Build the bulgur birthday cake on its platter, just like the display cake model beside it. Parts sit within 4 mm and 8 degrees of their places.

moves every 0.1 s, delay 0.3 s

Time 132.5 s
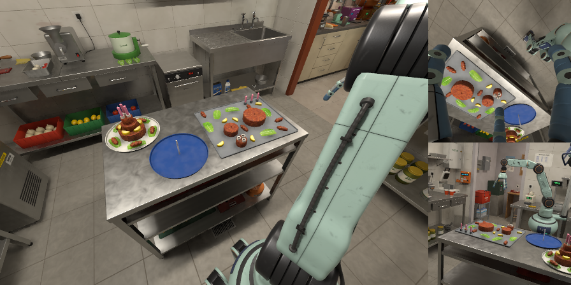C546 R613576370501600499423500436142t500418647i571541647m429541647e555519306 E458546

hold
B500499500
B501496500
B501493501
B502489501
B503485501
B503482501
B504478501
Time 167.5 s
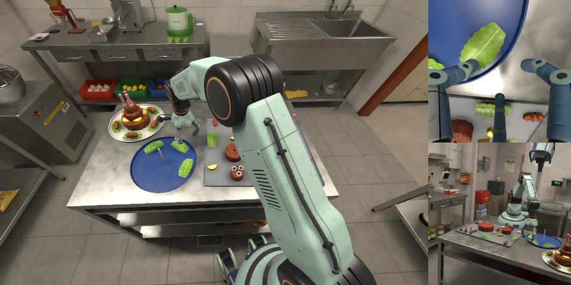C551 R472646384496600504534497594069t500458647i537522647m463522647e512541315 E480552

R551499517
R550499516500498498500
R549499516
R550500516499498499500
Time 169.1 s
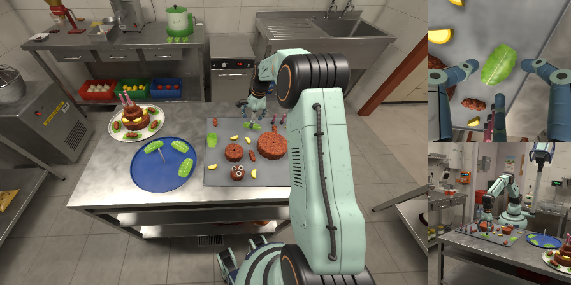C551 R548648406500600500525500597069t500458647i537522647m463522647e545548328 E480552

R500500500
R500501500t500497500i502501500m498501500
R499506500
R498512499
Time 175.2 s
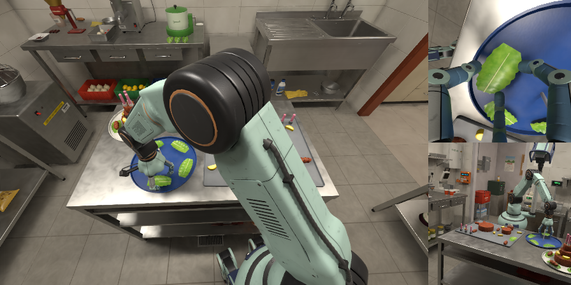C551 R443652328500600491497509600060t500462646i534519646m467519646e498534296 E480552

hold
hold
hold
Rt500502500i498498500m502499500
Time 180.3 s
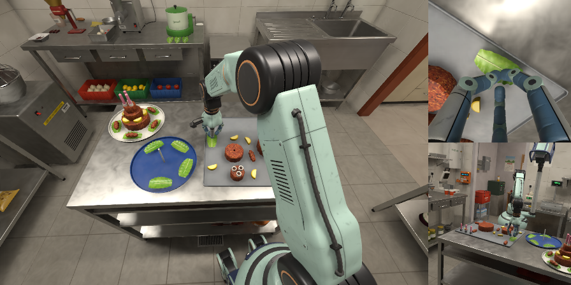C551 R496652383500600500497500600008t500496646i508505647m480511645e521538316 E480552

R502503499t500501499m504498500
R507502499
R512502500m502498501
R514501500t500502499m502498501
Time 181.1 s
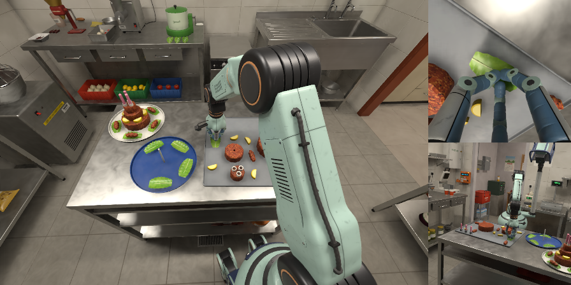C551 R501654383500600500497500600004t500494648i507504649m487508647e523539317 E480552

R500485500m504497500
R500492500m505497500
Rm505497500
Rt500505498i493496497m504498498
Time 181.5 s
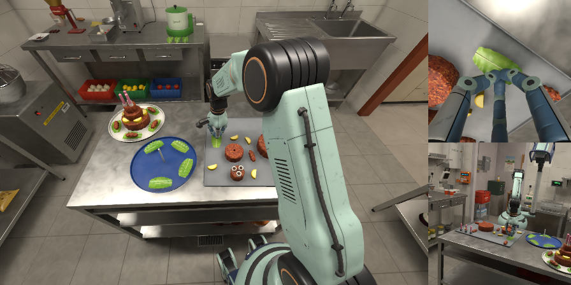C551 R501648383500600500497500600000t500494648i507504649m491505647e524536315 E480552

Ri492496496m504498497
Ri493496496
hold
Ri493496496
R500498500500495500500t500497499i500500498m498501499
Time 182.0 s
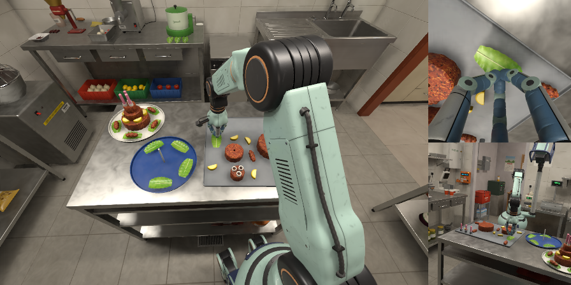C551 R501648383500600500497500600000t500494648i507504648m493505647e524536315 E480552

R500497500500489500500t500478501i517510500m482510501
R500497500500486500500t500460501i529517500m474514501
R501499499500485500500t500469499i532518499m471517500
R502501499500485500500t500478498m479512499
R502502499500485500500
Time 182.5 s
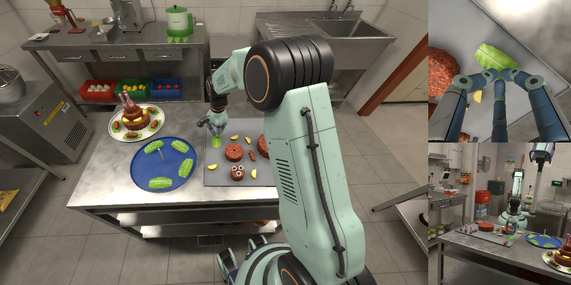C551 R501647383500600500483500599030t500475649i518511648m480511648e524535315 E480552

R501503499500485500500
R501503499500486500500
R500502499500491500500
hold
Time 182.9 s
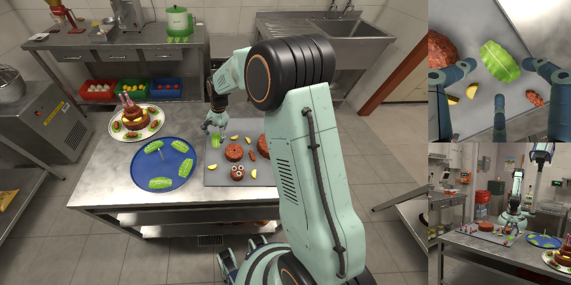C551 R502648383500600500459500591077t500453647i540523647m460523647e525535314 E480552

R500500500500499499500
hold
R500500500500500500500
Rt500502500i498499500m502499500
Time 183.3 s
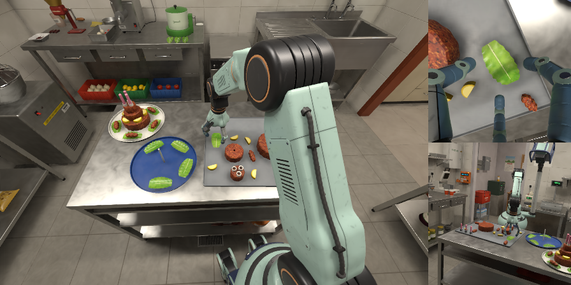C551 R502648382500600500454500589078t500453647i541523646m459523647e524535315 E480552

R500506499500501500500t500504499i495498499m505497499
R501512499t500502500i498499500m501499500
R501515499500501500500
R500514500
R500510501
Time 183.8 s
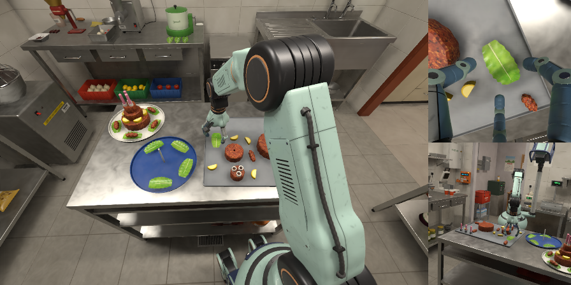C551 R502650382500600500454500589072t500455647i538522646m462522646e524536316 E480552

R500506501
R500503500
hold
hold
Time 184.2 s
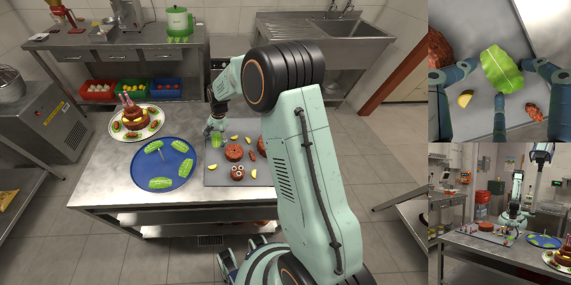C551 R502655382500600500455500589074t500455647i539522646m461522647e524539317 E480552

Ri501500500
Rt500504500i497498500m503498500
Rt500512500i490494500m511494500
Rt500513500
Rt500513499i490494500m511494500
Rt500502499i498499499m502499499
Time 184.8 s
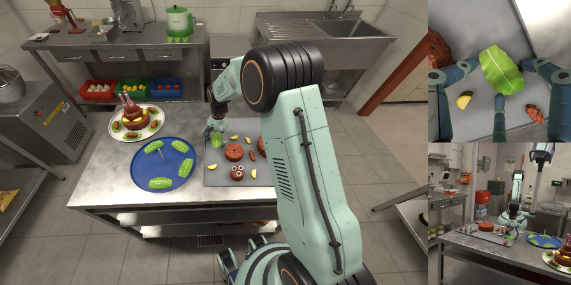C551 R502655382500600500455500589071t500457647i538522646m461522647e524538317 E480552

Rt500503498i495497498m504498498
hold
Ri495497499
hold
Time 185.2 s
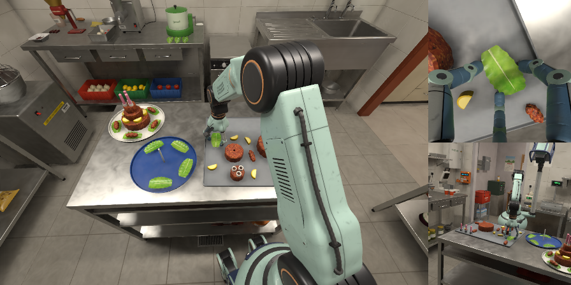C551 R502655382500600500455500589060t500464647i534520647m466519647e524538317 E480552

hold
R500500500
R499493500
R498484500
R488478495500498500500
R475476489500496500500
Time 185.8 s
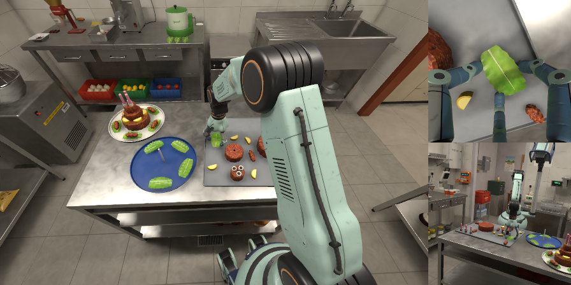C551 R502654382500600500455500589060t500464646i534520646m467519646e524538317 E480552

R464475484500496500500m505499499
R458476481499495500500
R457479480499495500500
R456481479500495500500
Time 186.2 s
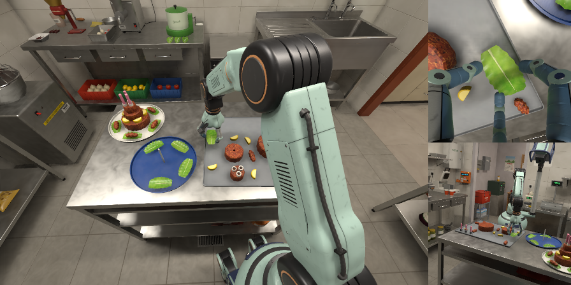C551 R492644378500600500451500587060t500464646i534520646m467519646e521533311 E480552

R456481479500495500500
R457481478500495500500
R457482478499495501500
R456483479499494501500
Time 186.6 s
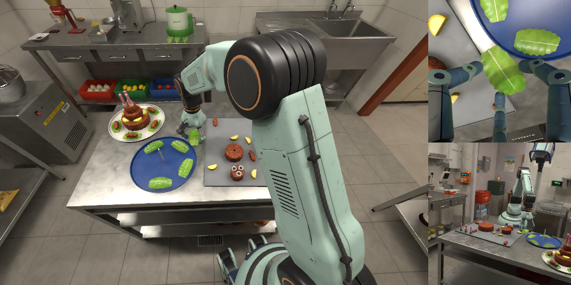C551 R471634368501600500444500583060t500464646i534520647m467520646e515531305 E480552

R455485479500494500500
R455487478500495500500
R455490478499495501500
R455494479499495501500
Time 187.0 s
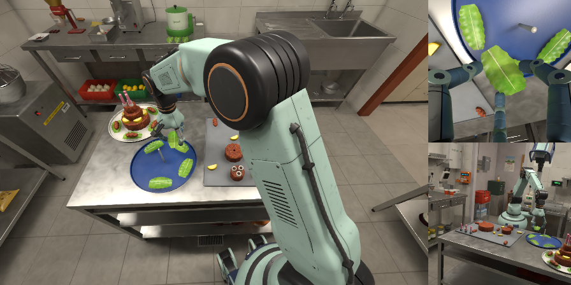C551 R451627359501600500437500578060t500464646i534520647m467520646e508531301 E480552

R455502479500495500500
R455511478500495500500
R461523481500495501500
R470534485500494501500
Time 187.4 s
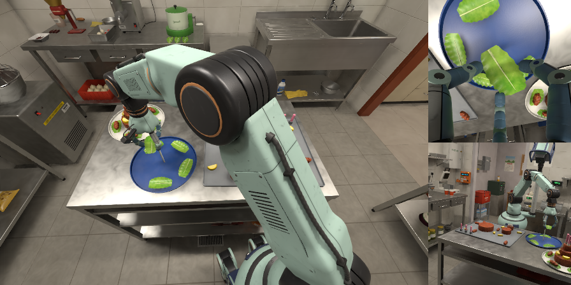C551 R431626350501600500431501573060t500464646i534520647m467520646e498536298 E480552

R481539491500495501500
R490537496500496501500
R496531498500497501500
R499523499500498501500
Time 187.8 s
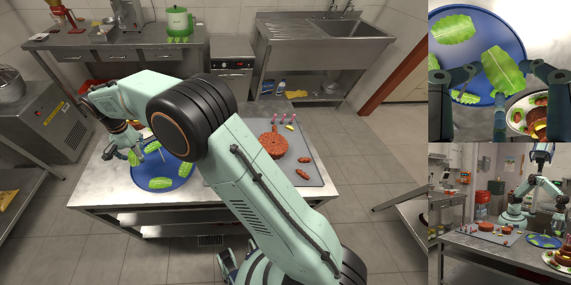C551 R421638345501600500426501568060t500464646i534520647m467520646e488545299 E480552

R500513499
R500505500
hold
hold
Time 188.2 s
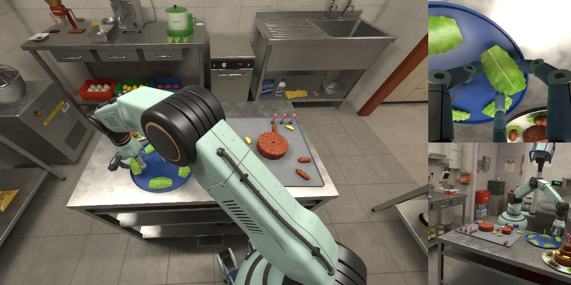C551 R419648344500600500424500565060t500464646i534520647m467520646e485549300 E480552

R503504499499500504500
R506509499497500507500
R505510500497501507500
R502509500499501505500
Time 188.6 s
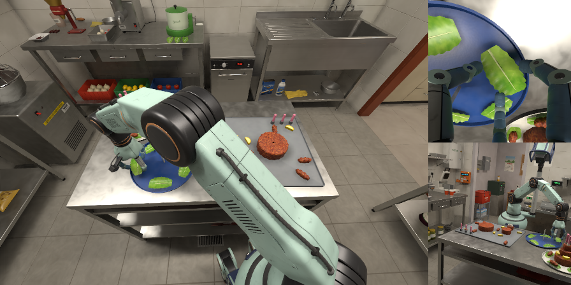C551 R420650344496600499424498565060t500464646i534520647m467520646e486548300 E480552

R500507499
R500504499
R500502499499500500500
hold
